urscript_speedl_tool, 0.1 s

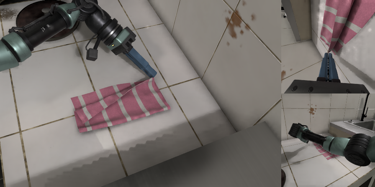R 75 525 425, 75 55 -36, -36 80 47, 1. Camera 559, 7 83 56, 100 -9 0

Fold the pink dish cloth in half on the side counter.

speedl(in_tool([-0.016, 0.046, 0.006, 0.23, -0.01, -0.33]), a=5)
rq_move(255)
